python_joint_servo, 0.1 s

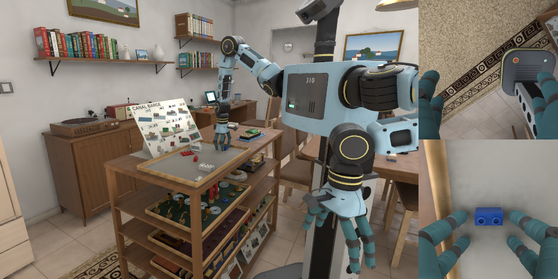R joints -34 146 -48 124 27 11 56, 216 -501 22, 0 0 -100, 75 66 -1, 48, tips 19 -32 131, 19 32 131, -19 32 131, -19 -32 131. L joints 71 101 -92 137 -103 73 -52, 282 344 69, 0 0 -100, 0 -100 0, 112, tips 19 66 131, 19 -66 131, -19 -66 131, -19 66 131. Torso joints 740. Base. Camera 663 667 421, -29 -92 -27, -95 31 -2
right.servo_j([-0.589, 2.542, -0.837, 2.162, 0.463, 0.185, 0.982])
right.gripper.move(0.048)
right.move_thumb(0.019, -0.032, 0.131)
right.move_index(0.019, 0.032, 0.131)
right.move_middle(-0.019, 0.032, 0.131)
right.move_ring(-0.019, -0.032, 0.131)
left.servo_j([1.236, 1.764, -1.609, 2.398, -1.793, 1.279, -0.906])
left.gripper.move(0.112)
left.move_thumb(0.019, 0.066, 0.131)
left.move_index(0.019, -0.066, 0.131)
left.move_middle(-0.019, -0.066, 0.131)
left.move_ring(-0.019, 0.066, 0.131)
torso.move(0.740)
base.move(0.000, 0.000, 0.000)

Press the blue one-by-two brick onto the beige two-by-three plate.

right.servo_j([-0.587, 2.542, -0.837, 2.166, 0.463, 0.182, 0.982])
right.gripper.move(0.049)
right.move_index(0.019, 0.033, 0.131)
